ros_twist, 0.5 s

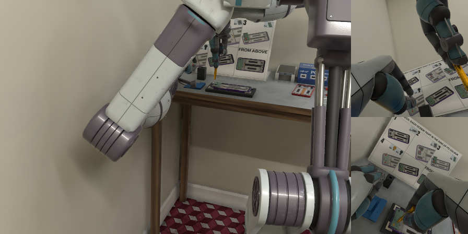R 585 256 936, 7 0 -100, 97 -22 7, 0, tips 22 46 153, 24 69 155, 9 56 79. L 672 355 904, 88 -31 -36, -41 -10 -91, 0, tips 22 -45 154, 25 -71 155, 9 -55 93. Base. Camera -817 214 1254, 92 13 -37, 15 -99 3

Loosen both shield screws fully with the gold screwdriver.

right_twist: {linear: {x: 0.005, y: -0.001, z: 0.000}, angular: {x: 0.00, y: 0.00, z: 0.46}}
right_gripper: {position: 0.000}
right_thumb: {thumb_x: 0.000, thumb_y: 0.000, thumb_z: 0.000}
right_index: {index_x: 0.000, index_y: 0.000, index_z: 0.000}
right_middle: {middle_x: 0.000, middle_y: 0.000, middle_z: 0.000}
left_twist: {linear: {x: 0.000, y: 0.000, z: 0.000}, angular: {x: 0.00, y: 0.00, z: 0.00}}
left_gripper: {position: 0.001}
left_thumb: {thumb_x: 0.000, thumb_y: 0.000, thumb_z: 0.000}
left_index: {index_x: 0.000, index_y: 0.000, index_z: 0.000}
left_middle: {middle_x: 0.000, middle_y: 0.000, middle_z: 0.000}
cmd_vel: {linear: {x: 0.000, y: 0.000}, angular: {z: 0.000}}
